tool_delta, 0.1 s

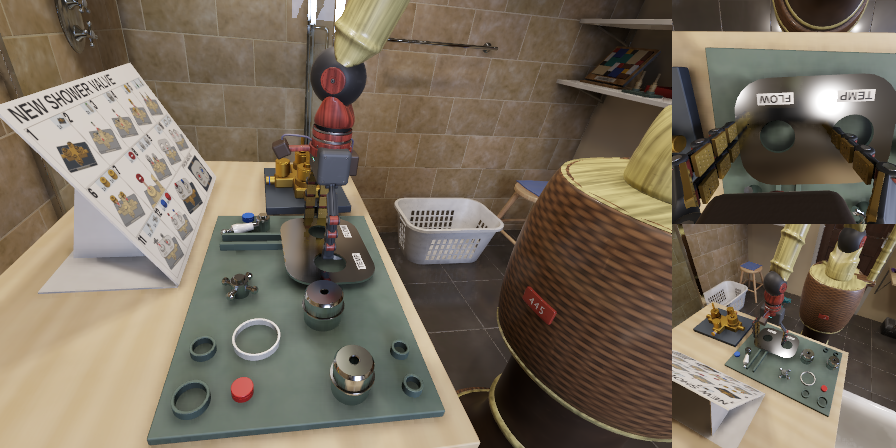R -1 345 540, -4 100 1, 21 2 -98, 120. Camera 372, 4 51 86, 100 -8 0

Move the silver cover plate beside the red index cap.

R500499501500500500492
